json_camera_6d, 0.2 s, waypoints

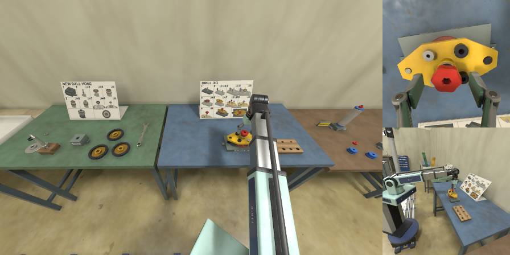R 340 29 805, 1 70 71, -100 -6 8, 70. Base. Camera 716, 0 -70 -71
{"arm": {"position": [0.340, 0.029, 0.805], "rotation": [-0.099, 0.709, -0.698, -0.995, -0.065, 0.075], "gripper": 0.070}, "base": [0.000, 0.000, 0.000]}

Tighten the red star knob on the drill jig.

{"arm": {"position": [0.339, 0.028, 0.805], "rotation": [0.298, 0.680, -0.670, -0.955, 0.223, -0.198], "gripper": 0.070}, "base": [0.000, 0.000, 0.000]}
